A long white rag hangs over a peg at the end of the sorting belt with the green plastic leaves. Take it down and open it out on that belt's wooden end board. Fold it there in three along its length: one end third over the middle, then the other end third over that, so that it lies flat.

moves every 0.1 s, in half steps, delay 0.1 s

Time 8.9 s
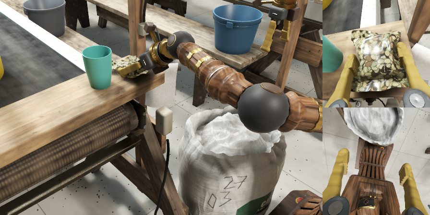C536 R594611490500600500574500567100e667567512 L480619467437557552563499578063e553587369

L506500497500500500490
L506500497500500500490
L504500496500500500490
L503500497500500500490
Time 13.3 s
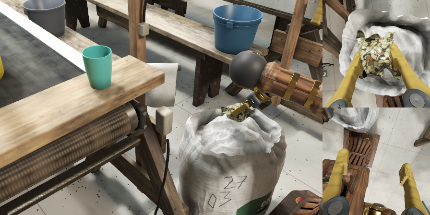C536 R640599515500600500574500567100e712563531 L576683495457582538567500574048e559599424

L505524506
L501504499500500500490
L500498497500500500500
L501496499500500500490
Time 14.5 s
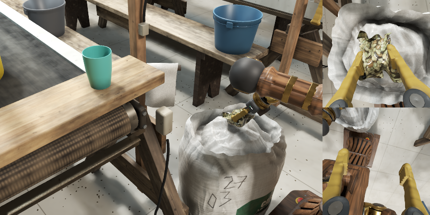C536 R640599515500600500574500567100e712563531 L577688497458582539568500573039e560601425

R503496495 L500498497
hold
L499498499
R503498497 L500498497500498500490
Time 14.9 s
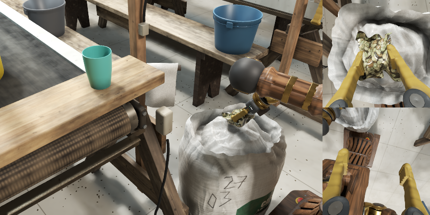C536 R640598514500600500574500567100e712562531 L577688497458582539568500573036e560601425

L501498499500498500490
L503498497500500500490
L501498499500500500490
L500498497500500500490
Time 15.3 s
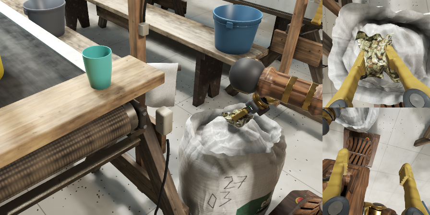C536 R640598514500600500574500567100e712563531 L577688497458582539568500574030e560601425

L500498497499500501490
hold
hold
hold
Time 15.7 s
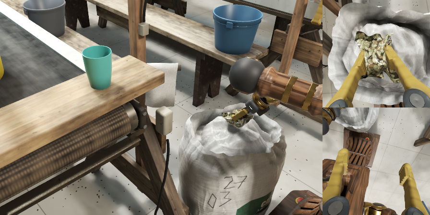C536 R640598514500600500574500567100e712563531 L576688497458582538567500574029e560601425

L503496497
hold
hold
L501500499
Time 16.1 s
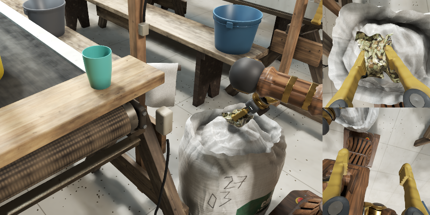C536 R640598514500600500574500567100e712563531 L576688497458582538567500574029e560601425

L501504499
L503508497
L503512497
R503500497 L501496499
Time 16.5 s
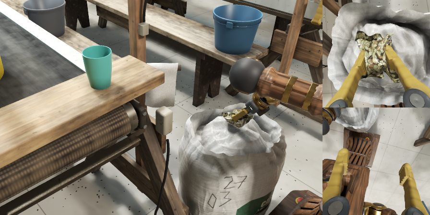C536 R640598514500600500574500567100e712562531 L577689497458582538568500574029e560602426

L500492497
hold
hold
hold
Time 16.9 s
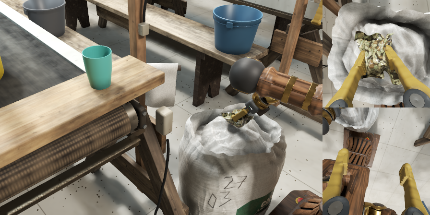C536 R640599514500600500574500567100e712563531 L576688497458582538568500574028e560602425

hold
hold
hold
L503498497501500501490
L503498497501500501540
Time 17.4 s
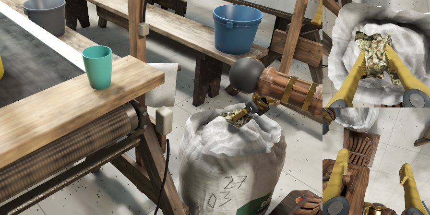C536 R640599514500600500574500567100e712563531 L576688497458582539568500574028e560601425

L503500497500500500540
L502498496500500500540
L502498496500500500540
L500498497500500500535
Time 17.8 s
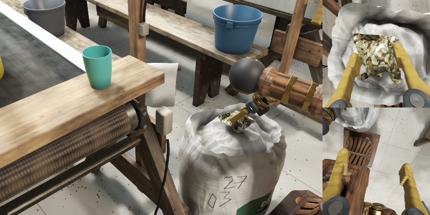C536 R640599514500600500574500567100e712563531 L576688497458582539568500574068e560602425

L501500499
hold
hold
L503496497
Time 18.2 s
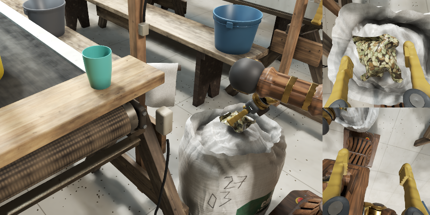C536 R640599514500600500574500567100e712563531 L576688497458582539568500574100e560602425

L503472495
L506442492
L503418489
L501410483
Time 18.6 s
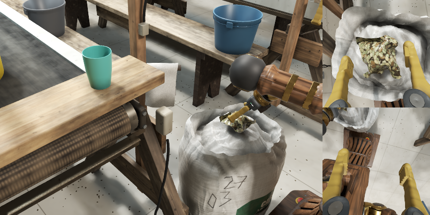C536 R640599514500600500574500567100e712563531 L577680496458582539568500574100e559596423

L485412471503498506500
L466414458506494510500
L445418444509490516500
L433420437512488519500
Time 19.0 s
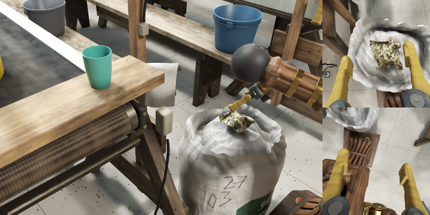C536 R640599514500600500574500567100e712563531 L571665489453578541566501575100e557586413

L427422431512488519500
L425422428513488521500
L423422426512488519500
L423420426513488521500
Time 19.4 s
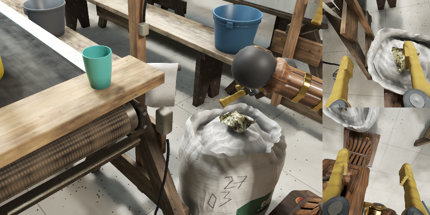C536 R640599514500600500574500567100e712563531 L558651477441569543560502580100e554581395

L422420428513488521500
L423422426514488519500
L423422426513488518500
L425422428512488519500
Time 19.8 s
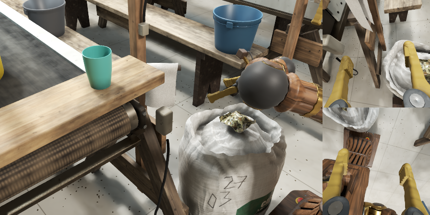C536 R640599514500600500574500567100e712563531 L544637464431558544555501584100e554581373

L423420429513488521500
L423422429513488521500
L416428436513488521500
L407436444512488519500
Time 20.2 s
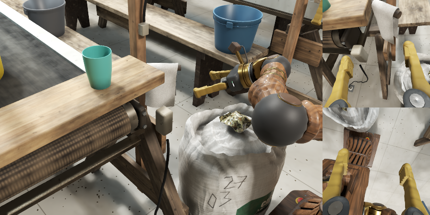C536 R640598514500600500574500567100e712563531 L530623452422545543549500587100e557588354

L395450457510488520500
L386458468510488520500
L381466475509490522500
L379468479507490520500
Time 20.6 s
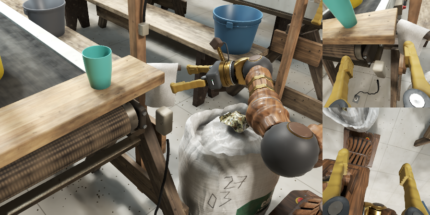C536 R640599514500600500574500567100e712563531 L510616447415533540543501590100e559594347

L378468477509490519500
L377468479510490520500
L378468480510490520500
L382470482509492522500
